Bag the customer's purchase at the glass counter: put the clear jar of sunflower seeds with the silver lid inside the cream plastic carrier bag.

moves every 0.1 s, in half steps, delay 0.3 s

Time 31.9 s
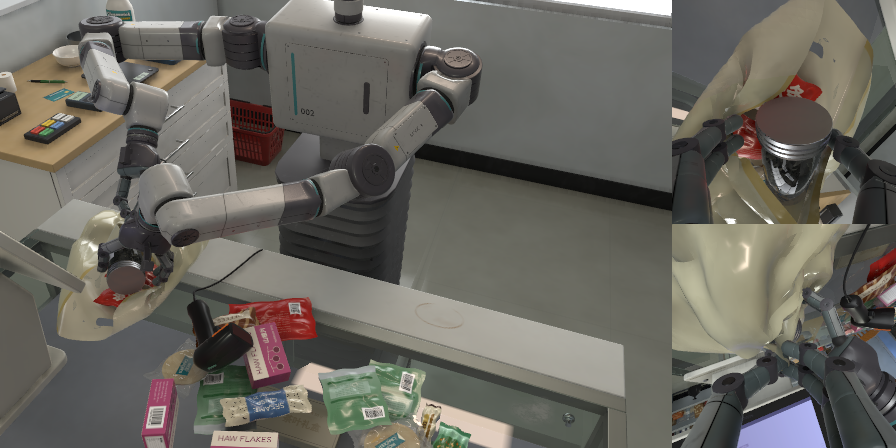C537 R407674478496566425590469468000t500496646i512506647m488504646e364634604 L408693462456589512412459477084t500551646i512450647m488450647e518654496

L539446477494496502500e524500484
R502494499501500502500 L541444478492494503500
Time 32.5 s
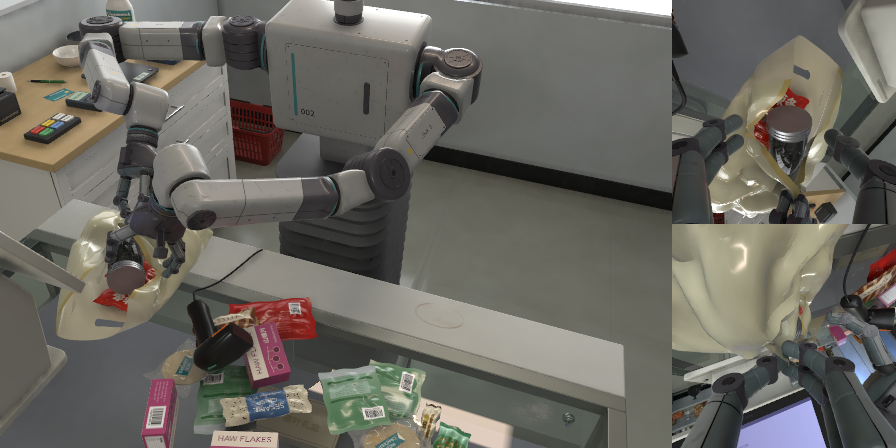C537 R407674477496566425590470468000t500496646i512506647m488504646e364634603 L417678454454589507413457476084t500551646i512450647m488450647e526653490

R501480453506500513500 L571440480492494503500
R501488451508500512500 L574442482494494502500e544500479
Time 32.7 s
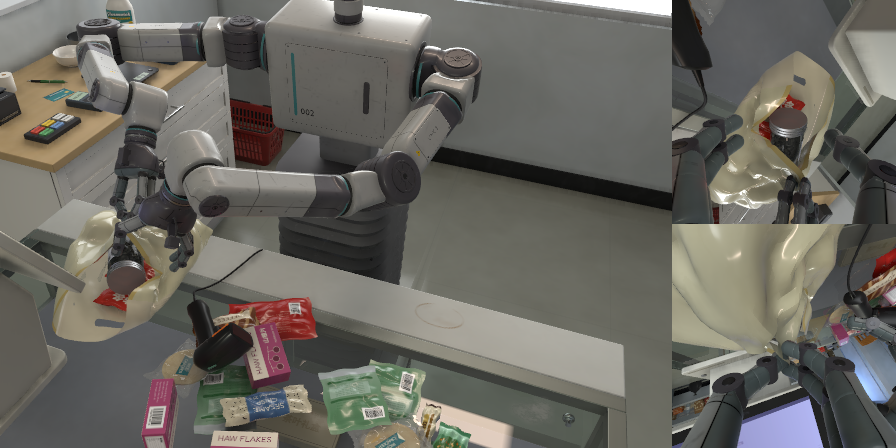C537 R407672473493568427591474468000t500496646i512506647m488504646e364634597 L423672451452588502415454475084t500551646i512450647m488450647e531654487

R501490451506500511500 L578442480e544498481
R502496451505500509500 L578452480e543494484
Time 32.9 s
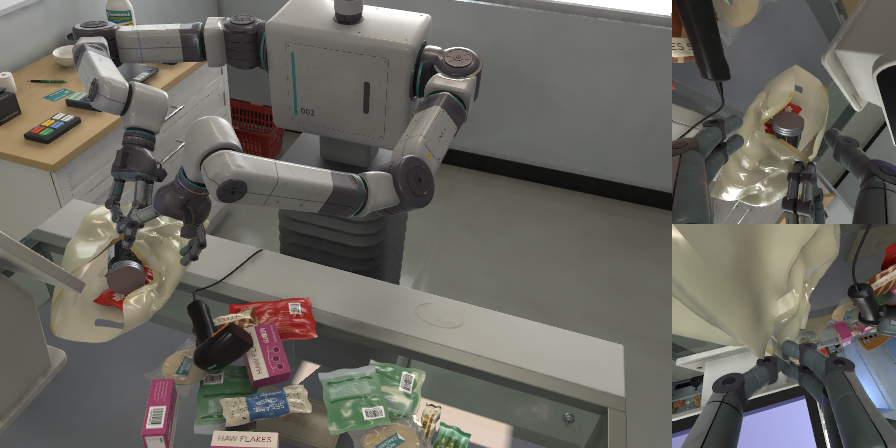C537 R407670467490569428592480467000t500496646i512506647m488504646e365632590 L430665448450587497417451474084t500551646i512450647m488450647e537654484

R502498455505500509500 L551466489500500500500
R501506464504500507500e514494460 L518488498
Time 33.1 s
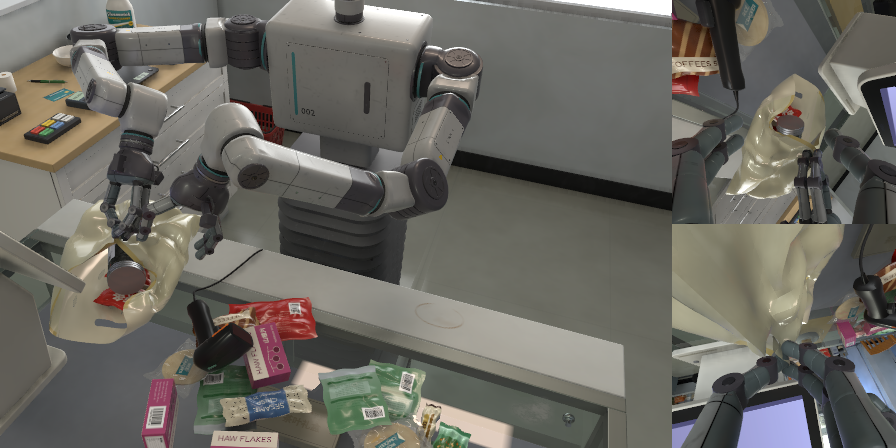C537 R406669462487571431593485467000t500496646i512505647m488504646e366632583 L438659446450586494418450473084t500551646i512450647m488450647e543654482

R497514472501500504500
R497520478501500502500
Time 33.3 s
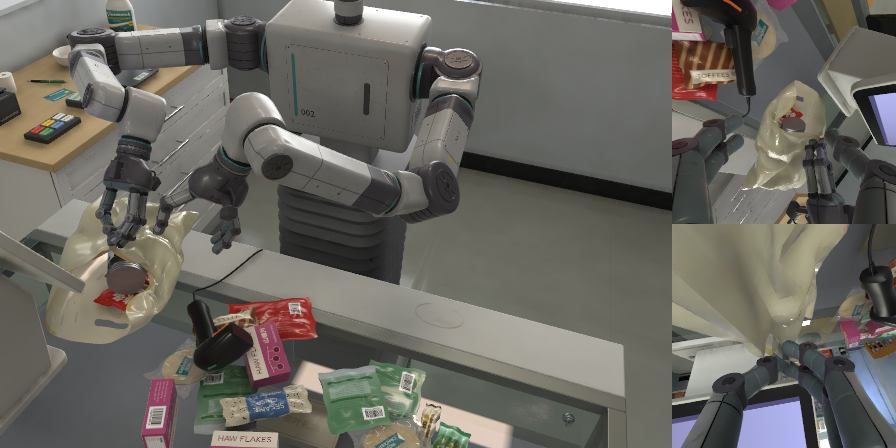C537 R406669456484572432594489467000t500496646i512505647m488504646e368632577 L446653444449586494418450473084t500551646i512450647m488450647e548654480

R497528484501500502500
R500526487
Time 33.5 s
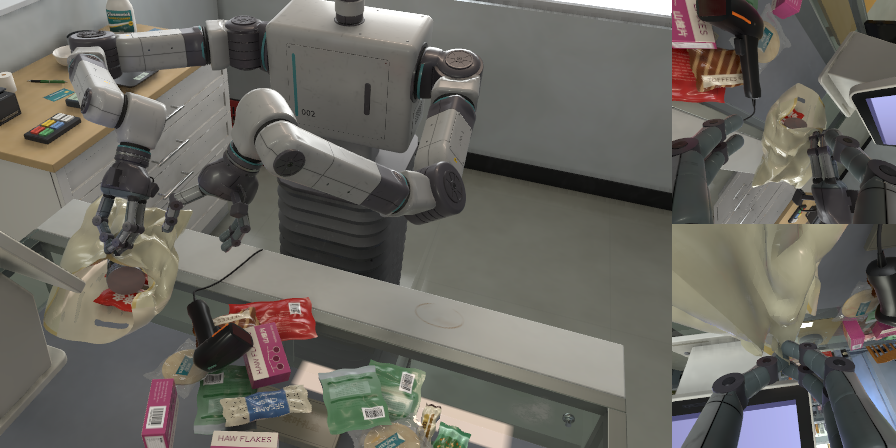C537 R406670452482573434594492466000t500496646i512505647m488504646e369631573 L448652443450586494418450473084t500551646i512450647m488450647e550654479

R499514492
hold
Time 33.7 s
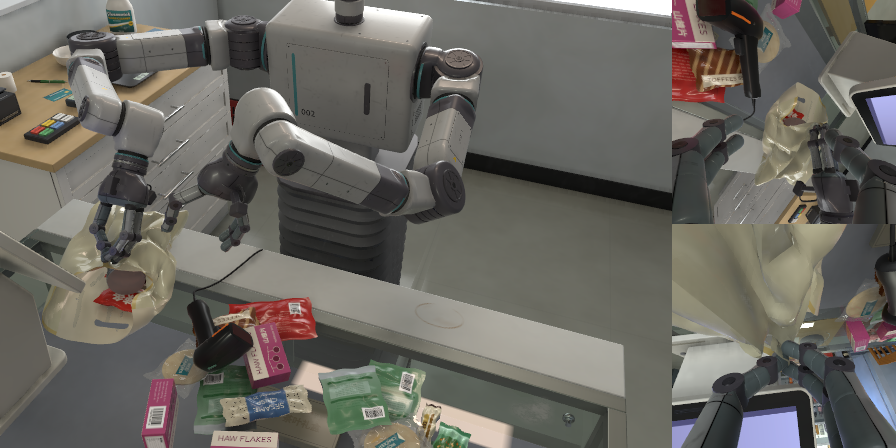C537 R405672449482573434594493466000t500496646i512505647m488504646e370631570 L448652443450586494418450473084t500551646i512450647m488450647e549653479

hold
hold
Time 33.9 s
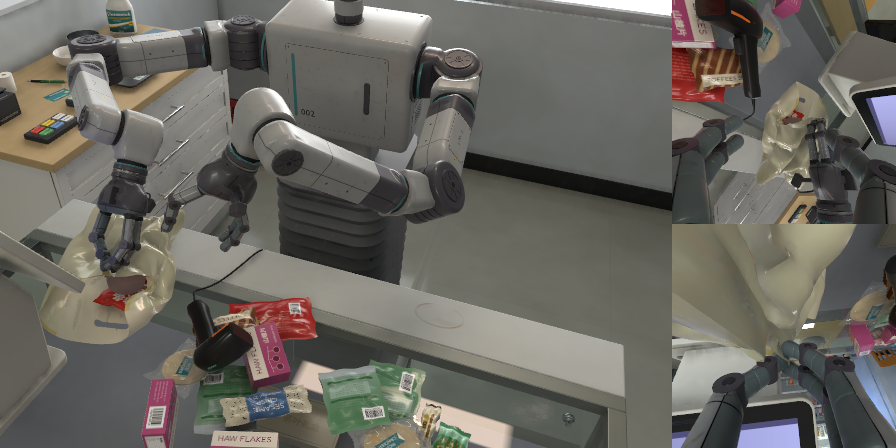C537 R405676447482573434594493466000t500496646i512505647m488504646e371633569 L448652443450586494418450473084t500551646i512450647m488450647e549653479

hold
hold
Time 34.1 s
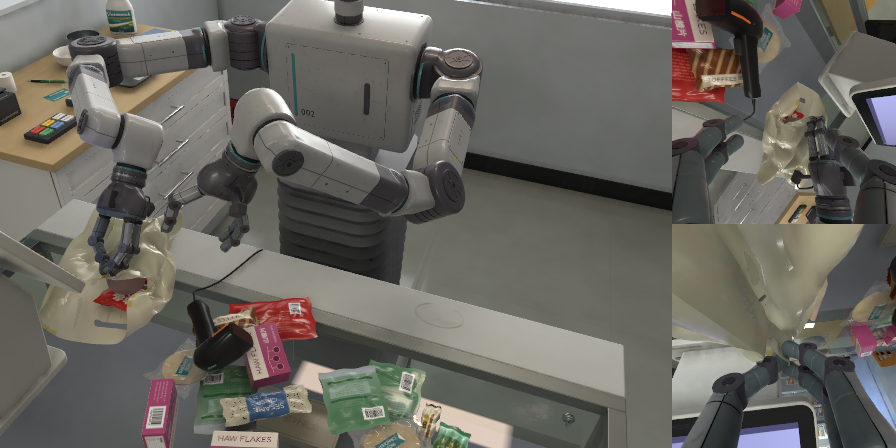C537 R404676447481573434594493466000t500496646i512505647m488504646e371633569 L448652443450586494418450473084t500551646i512450647m488450647e549653479

R505498503
hold
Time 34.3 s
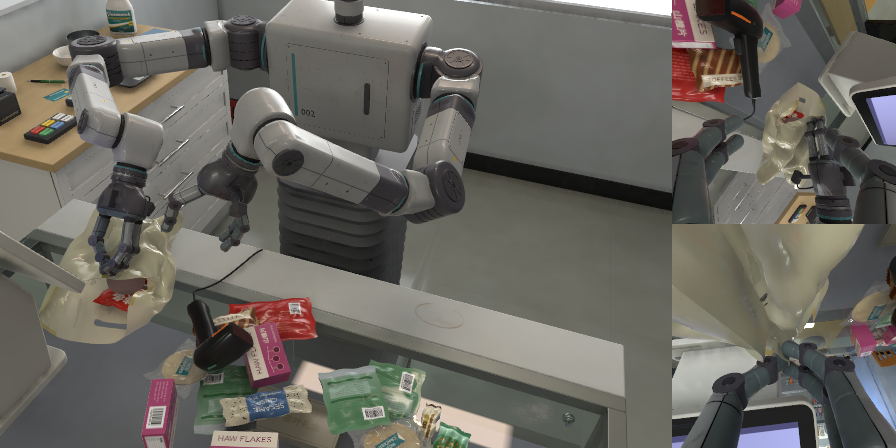C537 R405676447482573434594493466000t500496646i512505647m488504646e371633569 L448652443450586494418450473084t500551646i512450647m488450647e549653479

hold
hold
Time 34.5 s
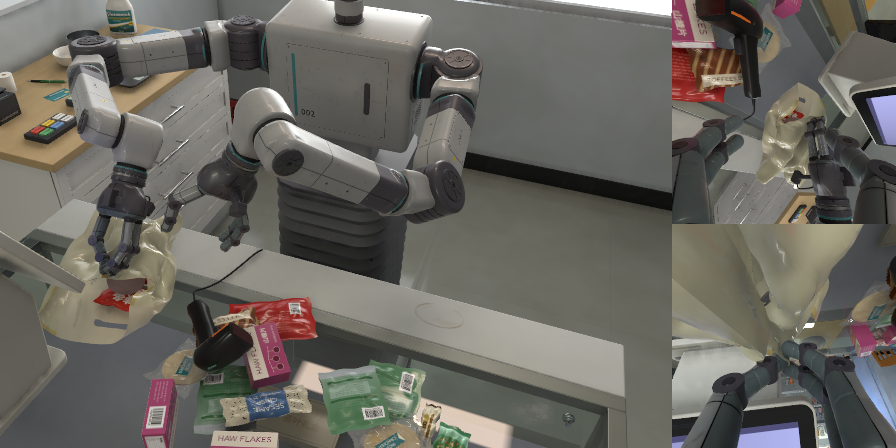C537 R404676447482573434594493466000t500496646i512505647m488504646e371633569 L448652443450586494418450473084t500551646i512450647m488450647e549653479

hold
hold
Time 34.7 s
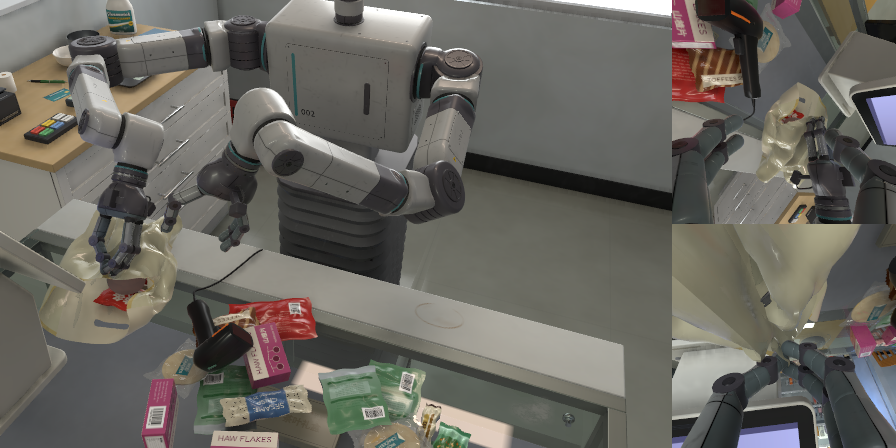C537 R405676447482573434594493466000t500496646i512505647m488504646e371633569 L448652443450586494418450473084t500551646i512450647m488450647e549653479

hold
hold
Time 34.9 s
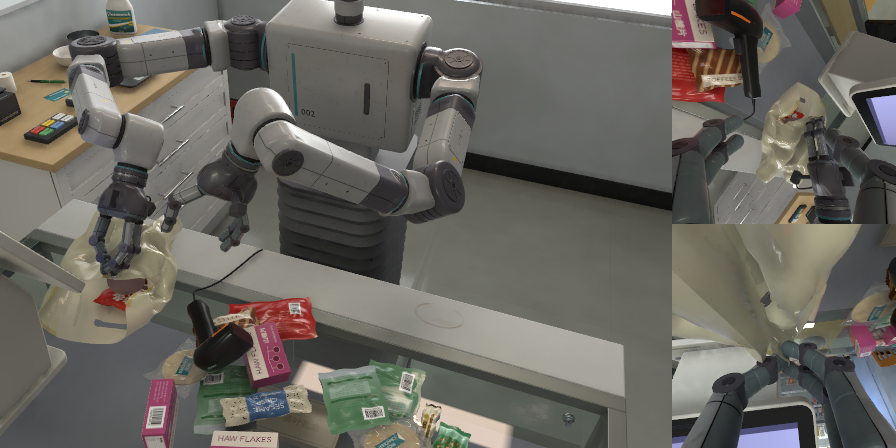C537 R405676447482573434594493466000t500496646i512505647m488504646e371633569 L448652443450586494418450473084t500551646i512450647m488450647e549653479

hold
hold
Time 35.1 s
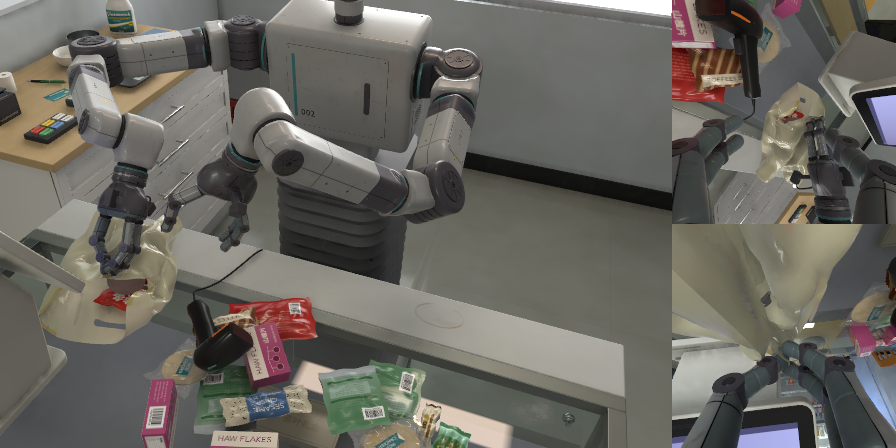C537 R405676447482573434594493466000t500496646i512505647m488504646e371633569 L448652443450586494418450473084t500551646i512450647m488450647e549653479

Rt500528481i500477487m500479488
Rt500509492i500494494m500496495
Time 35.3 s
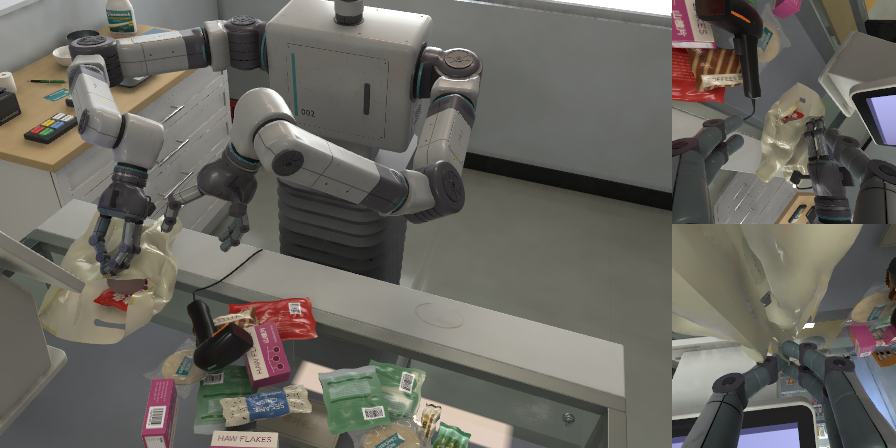C537 R405676447482573434594493466000t500496646i512505647m488504646e371633569 L448652443450586494418450473084t500551646i512450647m488450647e549653479

Rt500484499i500515499m500517500
Rt500474500i500523499m500524500
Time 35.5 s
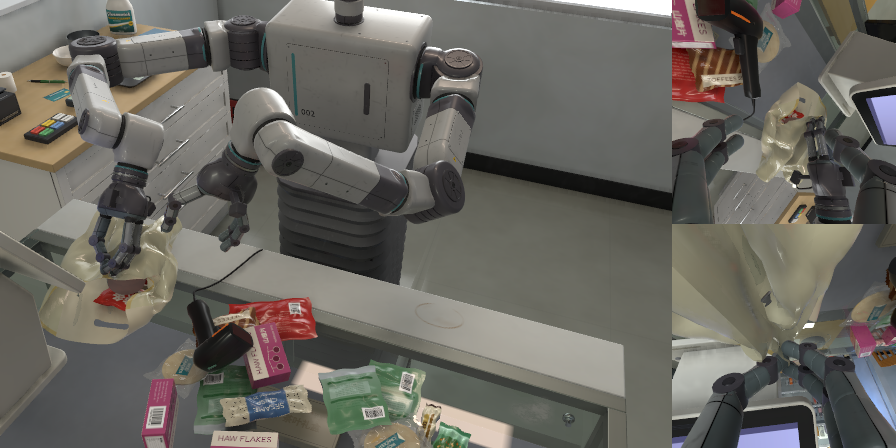C537 R405676447482573434594493466000t500496646i512505647m488504646e371633569 L448652443450586494418450473084t500551646i512450647m488450647e549653479

Rt500470501i500527501m500528501
Rt500482501i500517501m500517501
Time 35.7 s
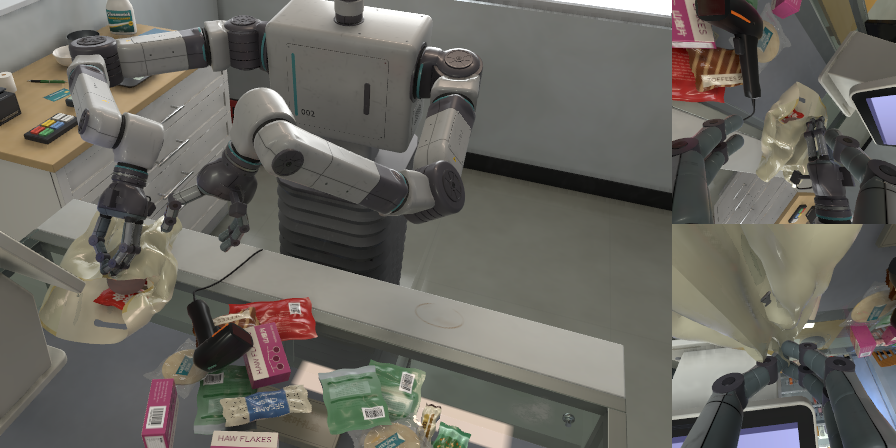C537 R405676447482573434594493466000t500496645i512506647m488504646e371633569 L448652443450586494418450473084t500551646i512450647m488450647e549653479

Rt500493500i500507500m500507500
Ri500501500
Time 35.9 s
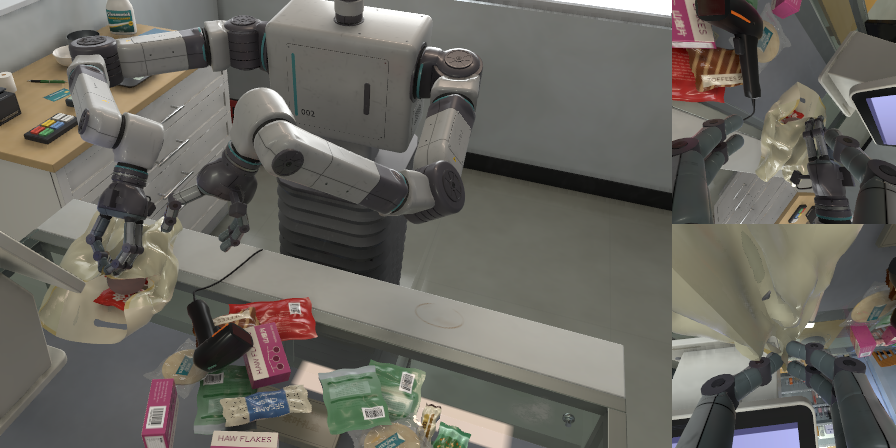C537 R405676447482573434594493466012t500485644i512515646m488515646e371633569 L448652443450586494418450473084t500551646i512450647m488450647e549653479

R503496501t500501500m500499500
hold
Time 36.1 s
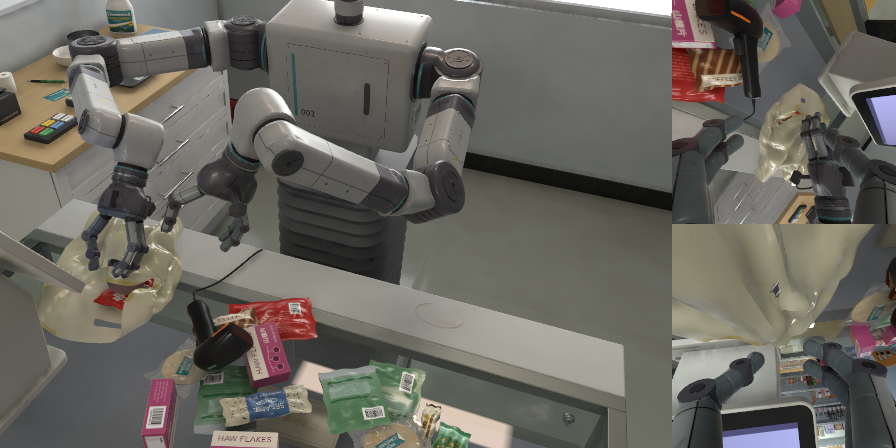C537 R405676447482573434594493466044t500469645i512530646m488530646e371633569 L448652443450586494418450473084t500551646i512450647m488450647e549653479

R504484505
R504460511
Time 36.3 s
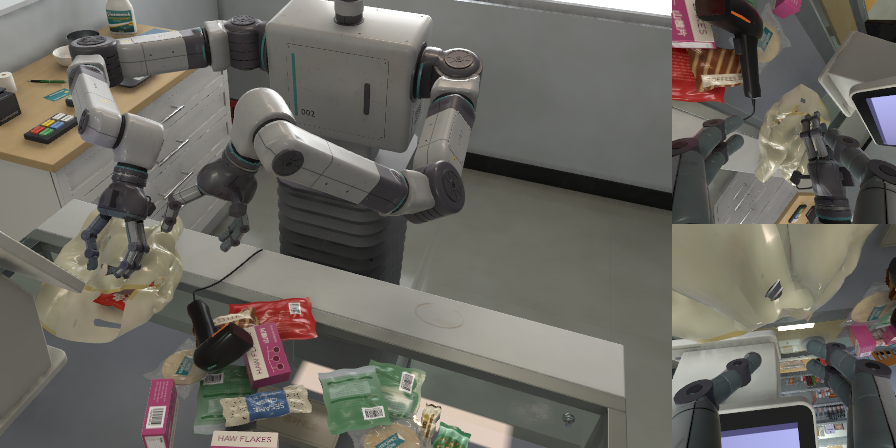C537 R405676447482573434594493466046t500468645i512531646m488531646e371633569 L448652443450586494418450473084t500551646i512450647m488450647e549653479

R504442520
R502434531502500499500
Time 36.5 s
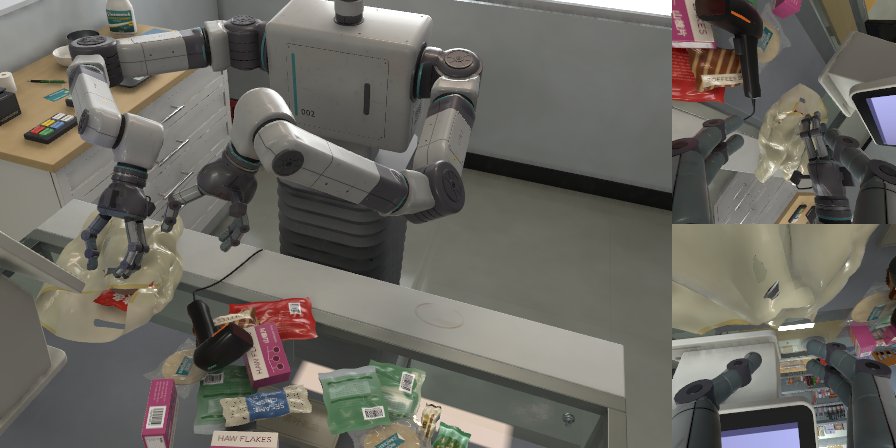C537 R405676447482573434594493466045t500468645i512531646m488531646e371633569 L448652443450586494418450473084t500551646i512450647m488450647e549653479

R502432537
R503434539e493474523
